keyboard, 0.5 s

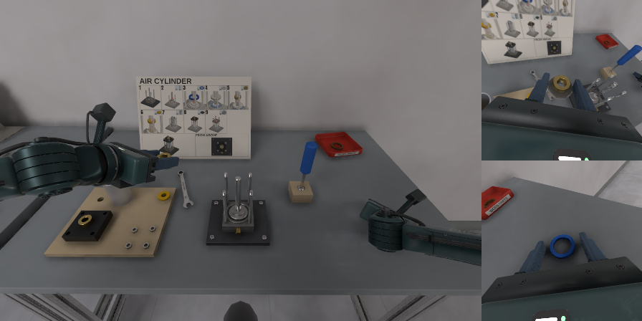R 417 479 378, 59 50 63, 73 0 -68, 67. L -173 286 375, 40 50 77, 89 0 -46, 47. Base. Head 0 38. Camera 495, 0 62 79, 100 0 0

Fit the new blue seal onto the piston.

R> x30 L> x9
